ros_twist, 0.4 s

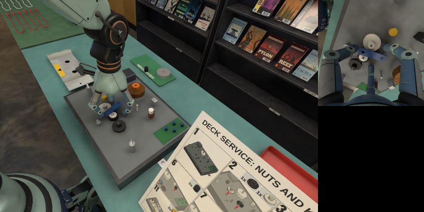R 296 59 874, -10 0 -99, 99 2 -10, 67, tips 0 -41 147, 36 21 146, -36 21 147. Base. Camera 138 -286 1295, 49 45 -75, 72 -69 6

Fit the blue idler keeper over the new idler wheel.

twist: {linear: {x: 0.003, y: 0.003, z: 0.003}, angular: {x: 0.00, y: 0.00, z: 0.00}}
gripper: {position: 0.054}
thumb: {thumb_x: 0.000, thumb_y: 0.008, thumb_z: 0.001}
index: {index_x: -0.005, index_y: -0.004, index_z: 0.001}
middle: {middle_x: 0.006, middle_y: -0.004, middle_z: -0.001}
cmd_vel: {linear: {x: 0.000, y: 0.000}, angular: {z: 0.000}}
